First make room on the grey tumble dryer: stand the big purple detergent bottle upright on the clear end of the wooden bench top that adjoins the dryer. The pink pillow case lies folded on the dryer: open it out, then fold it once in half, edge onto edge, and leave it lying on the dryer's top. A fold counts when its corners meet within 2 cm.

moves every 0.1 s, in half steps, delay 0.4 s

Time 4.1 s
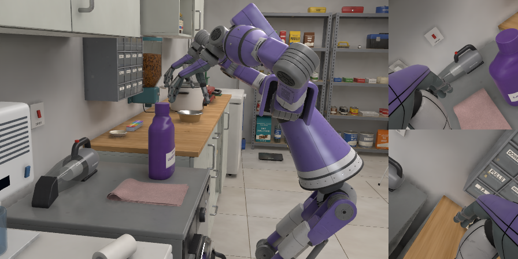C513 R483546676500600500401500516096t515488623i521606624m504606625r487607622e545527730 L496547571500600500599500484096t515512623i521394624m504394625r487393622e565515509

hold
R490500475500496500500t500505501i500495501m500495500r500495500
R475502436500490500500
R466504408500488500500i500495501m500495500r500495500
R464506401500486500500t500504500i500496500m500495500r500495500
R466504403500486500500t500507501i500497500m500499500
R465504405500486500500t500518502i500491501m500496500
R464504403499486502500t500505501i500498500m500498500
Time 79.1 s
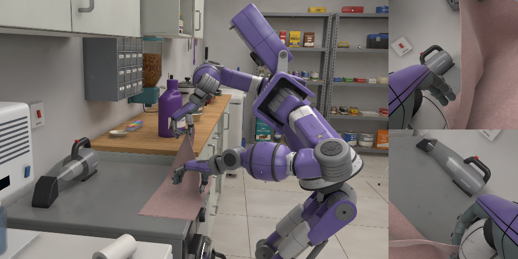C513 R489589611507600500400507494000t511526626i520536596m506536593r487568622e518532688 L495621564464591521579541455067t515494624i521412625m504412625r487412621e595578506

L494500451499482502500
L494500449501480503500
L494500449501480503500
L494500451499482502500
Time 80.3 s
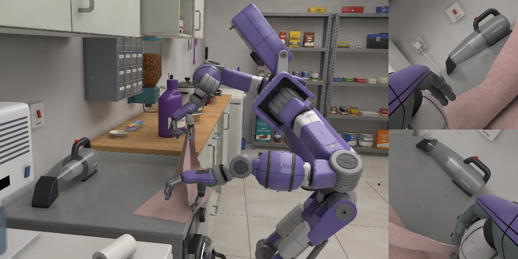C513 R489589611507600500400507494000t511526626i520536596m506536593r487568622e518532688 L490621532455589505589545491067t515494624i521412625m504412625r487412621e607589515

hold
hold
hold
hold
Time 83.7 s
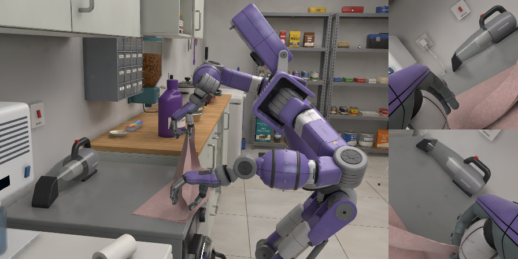C513 R489589611507600500400507494000t511526626i520536596m506536593r487568622e518532688 L492619528455589504589545492035t515480624i521430625m504429625r487429621e609586515

L506504500t499495500i500504500m500505500r500505500
L506504500t499495500i500505500m500505500r500505500
L506504500t500495500i500505500m500505500r500505500
L504502499t500495500i500505500m500505500r500505500
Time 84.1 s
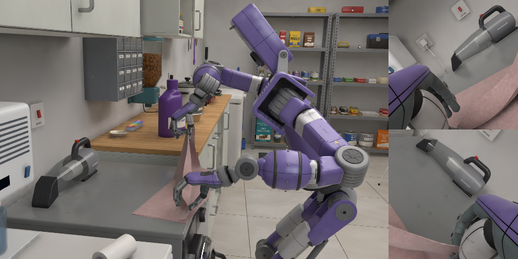C513 R489589611507600500400507494000t511526626i520536596m506536593r487568622e518532688 L493620528455589504589546492024t516475625i521435625m504436625r487435621e610585515

L505502498t500495500i500505500m500505500r500505500
L507502498t500495500i500505500m500506500r500505500
Lt500495500i500505500m500506500r500505500
L502502501t500494500i500505500m500506500r500505500
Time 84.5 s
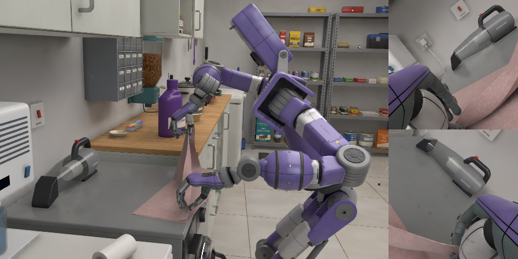C513 R489589611507600500400507494000t511526626i520536596m506536593r487568622e518532688 L495621528455589504589545492011t515468625i521441625m504443626r487443622e612585516

Lt500494500i500506500m500505500r500505500
Lt500493499i500506498
Li500504499
Lt502478492i499512495m501507496
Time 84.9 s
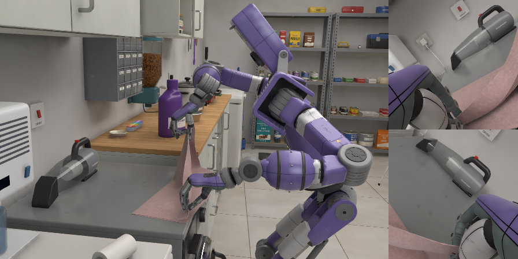C513 R489589611507600500400507494000t511526626i520536596m506536593r487568622e518532688 L496621528455589504589546492000t515462625i521447626m504450626r487449622e613584516

Lt504463482i498521490m501511493
Lt506453472i496527485m502515490
hold
Lm499515491
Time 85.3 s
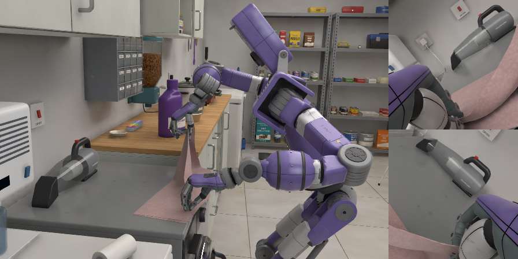C513 R489589611507600500400507494000t511526626i520536596m506536593r487568622e518532688 L496621528455589504589546492000t515463626i521449626m504451627r487453622e613584516

hold
hold
hold
hold
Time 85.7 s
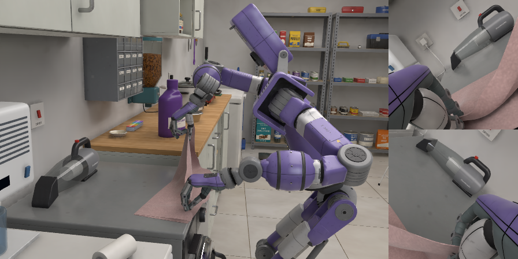C513 R489589611507600500400507494000t511526626i520536596m506536593r487568622e518532688 L496621528455589504589545492000t516461625i522448626m504452626r487453622e613584516

hold
hold
hold
hold
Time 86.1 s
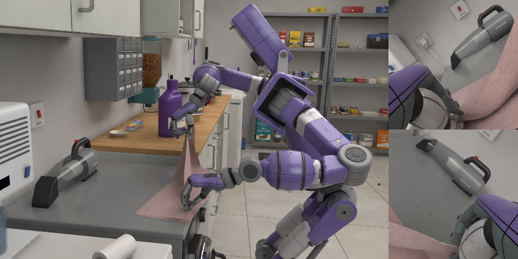C513 R489589611507600500400507494000t511526626i520536596m506536593r487568622e518532688 L496621528455589504589545492000t516461625i522448626m503453626r487453622e613584516

hold
hold
hold
hold
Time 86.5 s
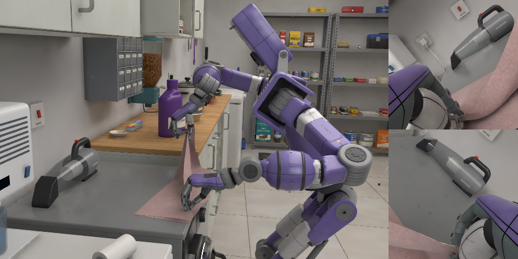C513 R489589611507600500400507494000t511526626i520536596m506536593r487568622e518532688 L496621528455589504589545492000t516461625i522448626m503453626r487453622e613584516

hold
hold
hold
hold
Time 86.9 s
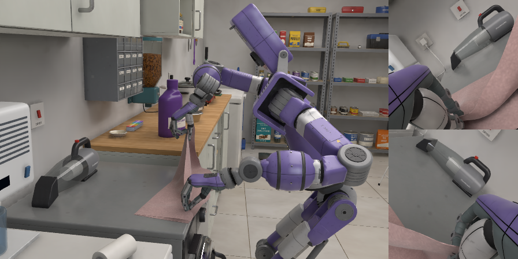C513 R489589611507600500400507494000t511526626i520536596m506536593r487568622e518532688 L496621528455589504589545492000t516461625i522448626m503453626r487453622e613584516

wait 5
L497494501
L496488501
L493480502
L493476502
L496484501
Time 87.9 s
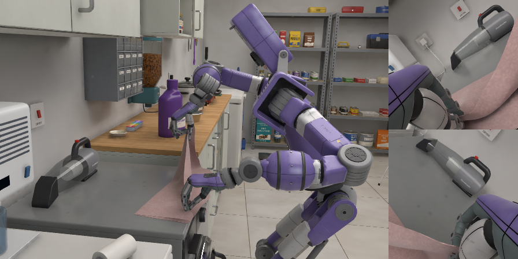C513 R489589611507600500400507494000t511526626i520536596m506536593r487568622e518532688 L496621528455589504589545492000t516461625i522448626m503453626r487453622e613584516

L498494499
hold
L500500500
hold
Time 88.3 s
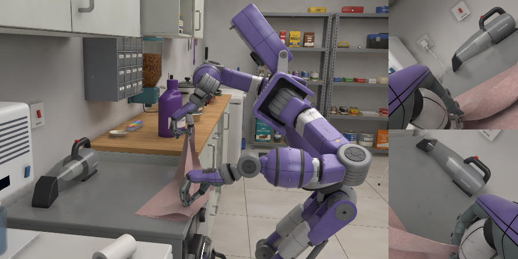C513 R489589611507600500400507494000t511526626i520536596m506536593r487568622e518532688 L495618528455589504589545492000t516461625i522448626m503453626r487453622e612584515

hold
hold
hold
hold
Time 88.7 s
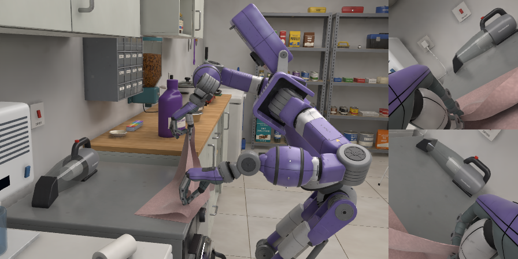C513 R489589611507600500400507494000t511526626i520536596m506536593r487568622e518532688 L494617528455589504589545492000t516461625i522448626m503453626r487453622e611584515

hold
hold
hold
R496500505500502500500 L487476502499498496500
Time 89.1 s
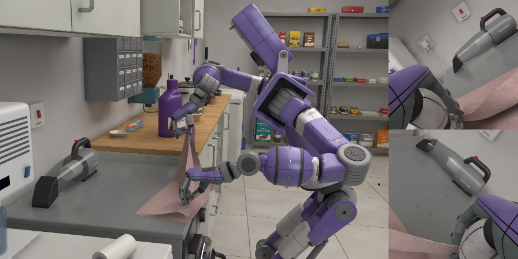C513 R489589611507600500400507494000t511526626i520536596m506536593r487568622e518532688 L494617528455589504589545492000t516461625i522448626m503453626r487453622e612584515

R490500511 L472454501499498491500
R487502514500502500500 L466444501499498489500
R487502514500502500500 L463446502500498487500
R485502514500502500500 L454448503499498485500
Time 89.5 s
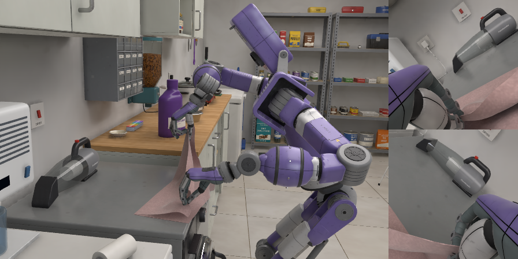C513 R489589611507600500400507494000t511526626i520536596m506536593r487568622e518532688 L494617528455589504589545492000t516461625i522448626m503453626r487453622e612584515

R482504515500502500500 L444450504498498482500
R478504516500504500500 L439452504498498482500
R477504517 L439454504498496482500
R473504516500502500500 L432464506498496482500
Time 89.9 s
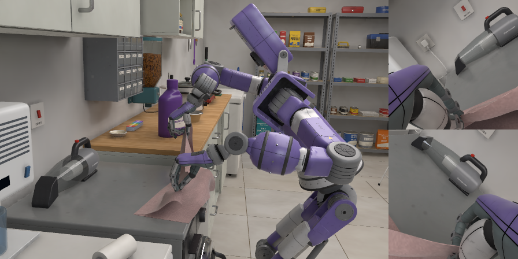C513 R486589614507600500400507496000t511526626i520536596m506536593r487568622e519532690 L487605528463593503593537494000t516461625i522448626m503453626r487453622e601581509

R468506514 L425474508500498483500
R464508513500502500500 L423480509500498483500
R466506514 L427480509500498483500
R478504509500502500500 L456488506
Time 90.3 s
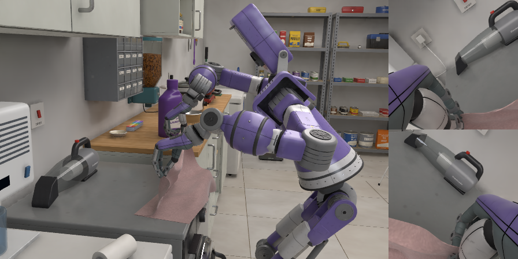C513 R482590618507600500400507498000t511526626i520536596m506536593r487568622e519533692 L474595529476597501597524495000t516461625i522448626m503453626r487453622e581570501

L487496502499500497500
hold
R503498499
hold
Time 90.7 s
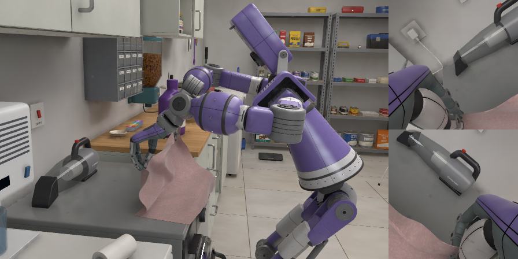C513 R474592621507600500400507500000t511526626i520536596m506536593r487568622e519535693 L459591531489599501599511496000t516461625i522448626m503453626r487453622e560552501

hold
hold
L500500500
hold
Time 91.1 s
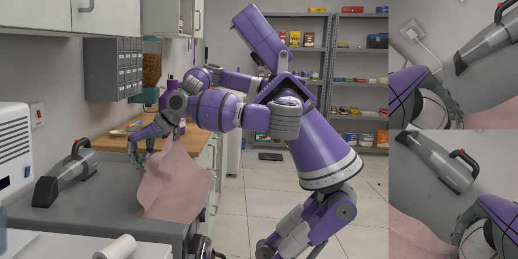C513 R474592621507600500400507500000t511526626i520536596m506536593r487568622e519536693 L459591531490599500599510496000t516461625i522448626m503453626r487453622e557550502

hold
hold
hold
hold
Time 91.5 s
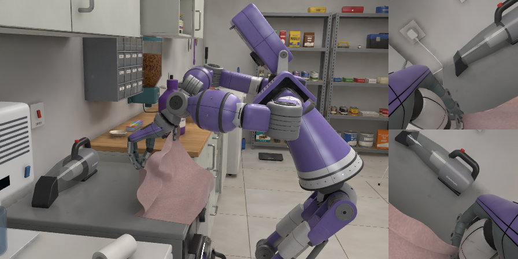C513 R474592621507600500400507500000t511526626i520536596m506536593r487568622e519535693 L459591531489599500599511496000t516461625i522448626m503453626r487453622e557550502

hold
hold
hold
hold
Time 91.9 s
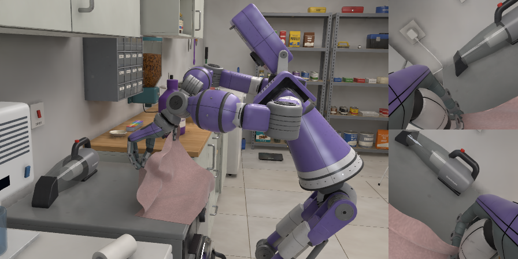C513 R474592621507600500400507500000t511526626i520536596m506536593r487568622e519535693 L459591531490599500599510496000t516461625i522448626m503453626r487453622e557550502

R466512507501500496500 L465508505500504494500
R432522512500498494500 L427518511499508489500
R416530517499496491500 L406524514498512487500e400440546
R418530518499498491500 L411526513498512487500e398458556
R427536515501498492500 L420536512500510487500e401482561
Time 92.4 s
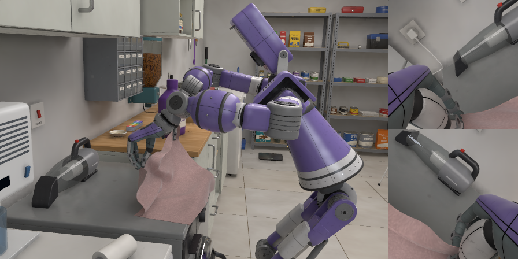C513 R474592621507600500400507500000t511526626i520536596m506536593r487568622e519535693 L459591531490599500599510496000t516461625i522448626m503453626r487453622e557550502

R437546510501498492500 L427546511499510489500
R437554510501498492500 L427554509497510490500
R439554511500498494500 L429552509497510490500
R454546510499498496500 L446548509498510493500
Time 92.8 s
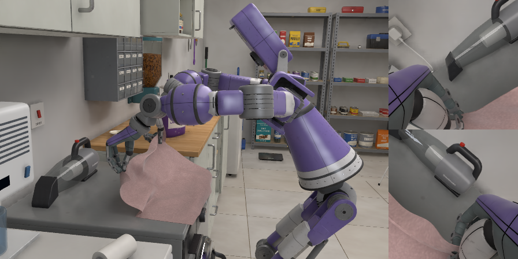C513 R458597624514599500401514499000t511526626i520536595m506536593r487568622e517541689 L442596534500600500599500489000t516461625i522448626m503453626r487453622e538539511

R470536507499498497500 L464540507499508496500
R475532504500498500500e498534468 L472536503499508497500
R478534503500498500500 L472538503499508497500
R478542503 L473544503499506497500
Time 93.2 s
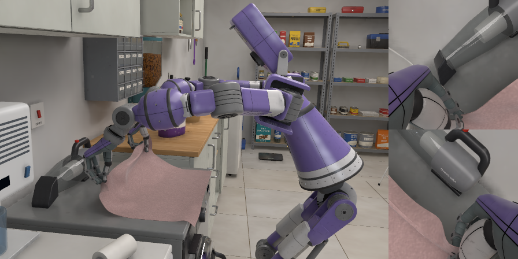C513 R447606626520598501402520497000t511526626i520536595m506536593r487568622e515549679 L429605536507600499598493482000t516461625i522448626m503453626r487453622e519542526

R480542504 L482542504
R489526501 L491526501e480536559
Le493514527
hold
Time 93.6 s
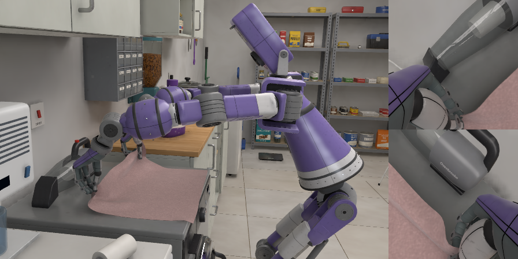C513 R440615628522597501403522495000t511526626i520536595m506536593r487568622e514556672 L420615537511599498596488475000t516461625i522448626m503453626r487453622e509552539

hold
hold
hold
hold
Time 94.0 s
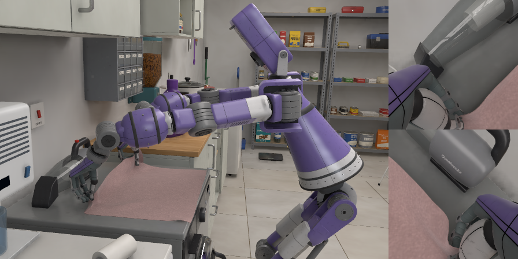C513 R437621628522597501403522495000t511526626i520536595m506536593r487568622e515560666 L417621538512599497596488474000t516461625i522448626m503453626r487453622e504560551

hold
Le505496493
hold
hold
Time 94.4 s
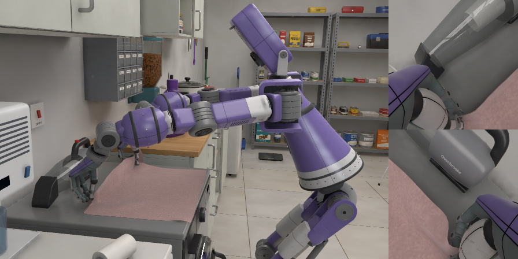C513 R437621628522598501403522495000t511526626i520536595m506536593r487568622e515560667 L417620538512599497596488474000t516461625i522448626m503453626r487453622e504560552

hold
hold
hold
hold
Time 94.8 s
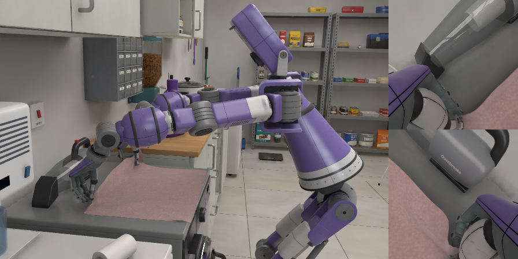C513 R437621628522598501403522495000t511526626i520536595m506536593r487568622e515560667 L417620538512599497596488474000t516461625i522448626m503453626r487453622e504560551

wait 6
Re502510494
R499502502t505502498i501505515m499515524r500499500e503516499 L498500499499500502500t505456474i496528485m502512492
R497504501501500503500t506500497i501545532m498538535r500501500 L496504499500500506500t503470485i497517492m501504496r500494501
R497506501502500505500i501548531m498544532 L496506499501500509500t500495496i499498498m500488500r500489500
R494504500502498505500t502498499i500528512m499524511r500501500 L496508501502500511500t499512499i499486499m500483500r499481500
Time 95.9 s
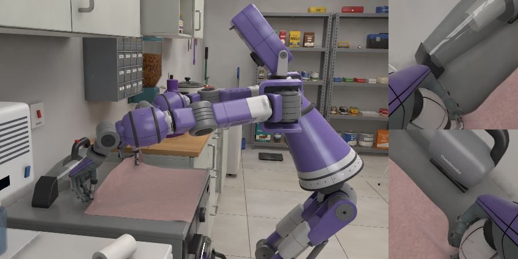C513 R437621628522598501403522495000t511526626i520536595m506536593r487568622e515560667 L417620538512599497596488474000t516461625i522448626m503453626r487453622e504560551

R489504502501500504500t499499501i498498499m500501500 L490506503502500513500t498516500i498483500m501485500r500486500
R485504501500500506500i500489498m500492497 L489508502502500513500t499517501i498486500m501488500r501490500
R484504503502500507500m500494498 L487508502502500511500t500507500i499495500m500494500
R482504504502500507500m500497499 L484506503502500511500t500501500i499501500m500497500
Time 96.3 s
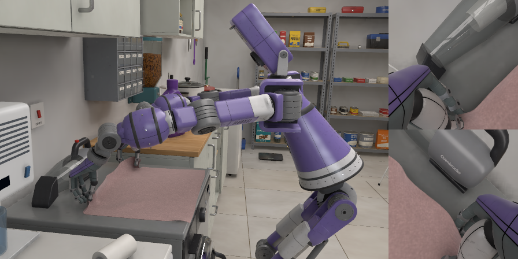C513 R436622628520598502402520495034t516527623i522578628m504574628r487568622e515562667 L417621538507600497596492474000t516459624i523445626m503447625r487445622e506557546

R480504502500500506500 L482504502502500513500r500499500
R478502501500500506500 L482502504502500513500i500501500
R480500502500500506500 L482502502502500511500
R482498502502500507500 L482498502502500511500
